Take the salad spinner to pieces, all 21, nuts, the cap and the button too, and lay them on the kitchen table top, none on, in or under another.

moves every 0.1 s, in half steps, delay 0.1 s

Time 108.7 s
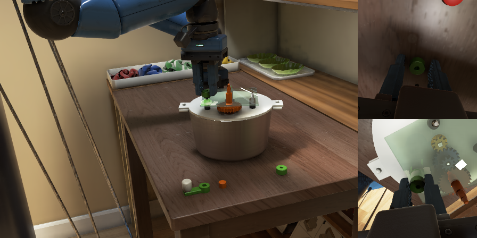C520 R516570476500600500599500483023e450513430 L523608546500600500404500473036e457505537

R500500500500384500500
R500500500500384500500
R500500500500384500500
R500500500500384500500
R500500500500384500500
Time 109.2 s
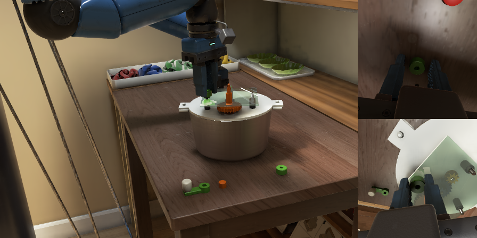C520 R516570476500600500558500582023e450513430 L523608546500600500404500473036e457505537

R500500500500384500500
R500500500500388500515
R500500500500406500509
R500500500500432500500
R500500500500464500500
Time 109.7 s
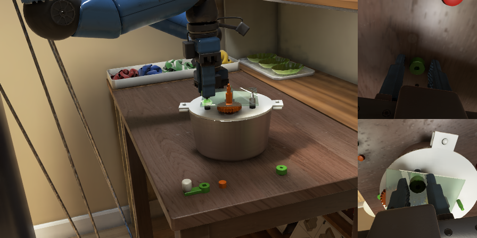C520 R516570476500600500469500595038e450513430 L523608546500600500404500473036e457505537

hold
hold
R500498500500500500500
hold
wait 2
R500500500500534500500
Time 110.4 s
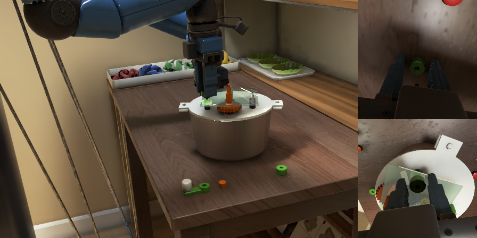C520 R516570476500600500464500593032e451513430 L523608546500600500404500473036e457505537

R499500499500570500500
R499500499500594500500
R500500500500608500500
R500500500500614500500
R500500500500614500500
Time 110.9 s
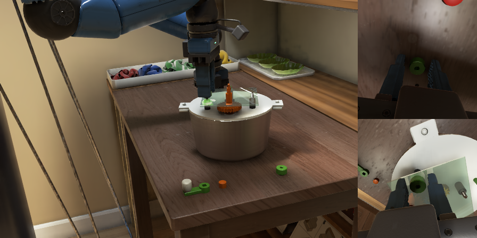C520 R516570476500600500551500586032e450513430 L523608546500600500404500473036e457505537

R500498500500616500500
R500498500500616500500
R499500501500616500500
R499500501500616500500
R500500500500616500500
